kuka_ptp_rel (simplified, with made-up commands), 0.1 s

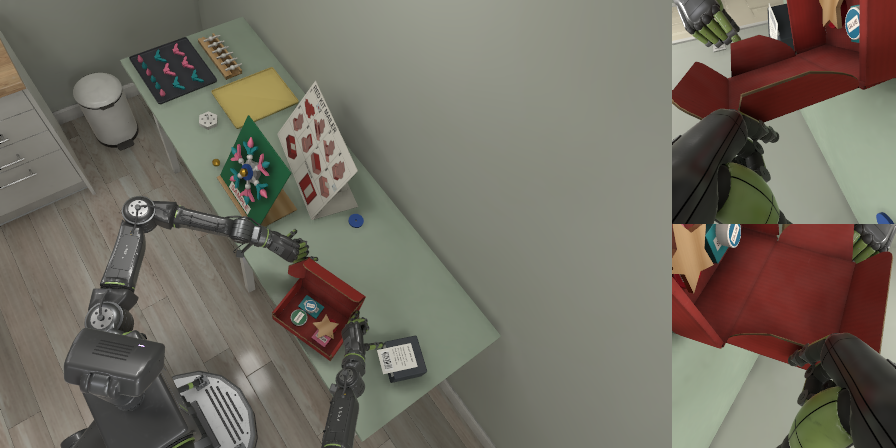R joints 116 42 -132 94 -13 1 50, 647 -151 1027, 87 1 -50, -1 100 -1, 72, tips 15 -12 123, 16 106 124, 6 44 75, -10 40 66, -21 39 59. L joints 96 54 -100 98 79 -19 -57, 634 183 1030, 86 4 -50, -4 100 1, 72, tips 15 12 123, 15 -106 124, 6 -43 74, -10 -40 66, -21 -39 60. Torso joints 396. Base. Camera 224 -346 2444, 34 34 -88, 82 -57 10

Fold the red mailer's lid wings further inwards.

R: GRIP(73.0)
L: GRIP(72.2)
